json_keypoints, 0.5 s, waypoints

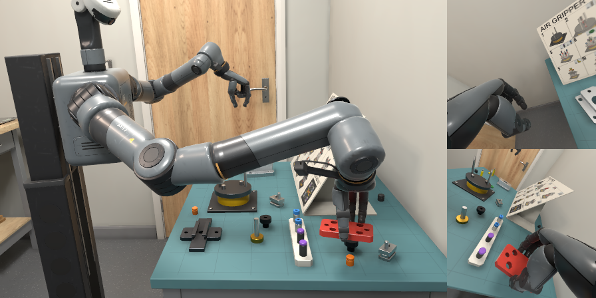R 593 -497 96, 1 0 -100, 45 89 1, 46, tips 17 13 124, 26 76 125, 6 76 125, -15 76 121. L 516 286 224, 1 0 -100, -98 -17 -1, 8, tips 17 -29 124, 25 -64 125, 6 -43 75, -13 -40 67. Base. Camera 291 -1140 467, 10 95 -28, 99 -12 -6
{"right": {"points": [592.4, -498.0, 215.9, 578.2, -527.0, 95.7, 608.0, -467.9, 96.2], "thumb": [16.6, 13.3, 123.6], "index": [26.2, 75.8, 124.7], "middle": [5.6, 76.1, 124.8], "ring": [-15.2, 76.1, 121.0]}, "left": {"points": [515.1, 286.1, 344.0, 502.0, 283.9, 223.9, 530.0, 288.9, 224.1], "thumb": [16.7, -28.8, 123.9], "index": [25.0, -63.8, 124.8], "middle": [5.6, -43.4, 74.9], "ring": [-13.1, -40.3, 66.5]}, "base": [0.0, 0.0, 0.000]}

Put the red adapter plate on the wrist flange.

{"right": {"points": [592.1, -497.1, 217.7, 581.7, -519.5, 97.6, 604.7, -473.8, 97.9], "thumb": [18.7, 41.1, 117.7], "index": [25.2, 60.2, 121.8], "middle": [5.6, 66.6, 122.6], "ring": [-15.2, 72.0, 120.3]}, "left": {"points": [515.0, 287.0, 343.9, 502.1, 284.8, 223.8, 530.0, 289.7, 224.0], "thumb": [16.8, -28.8, 124.0], "index": [24.9, -63.3, 124.8], "middle": [5.6, -43.5, 74.3], "ring": [-13.2, -40.3, 66.6]}, "base": [-68.6, 6.9, -0.205]}
